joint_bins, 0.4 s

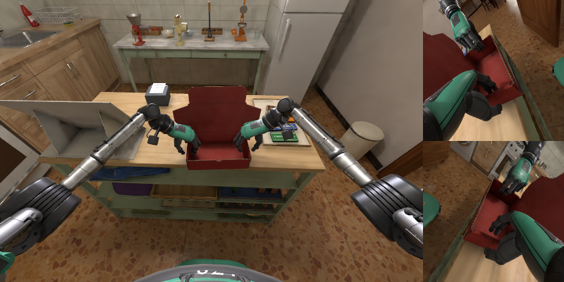R joints 47 26 -41 67 79 -79 -68, 530 -124 887, -1 0 -100, 4 100 0, 36, tips 15 21 124, 24 72 125, 7 72 125, -9 40 66, -21 39 59. L joints 41 28 -39 76 75 -74 -59, 515 116 876, -1 -1 -100, -17 99 -1, 26, tips 15 -27 125, 24 -67 126, 6 -67 125, -10 -40 66, -22 -39 59. Torso joints 338. Base. Head 2 45. Camera 100 4 1394, 68 3 -74, 4 -100 0

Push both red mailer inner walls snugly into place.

127 126 127 125 127 130 126 96 128 128 128 128 128 128 128 128 128 128 128 128 128 128 128 129 128 128 128 127 127 129 69 128 128 128 128 128 128 128 128 128 128 128 128 128 128 128 128 128 128 128 128 128
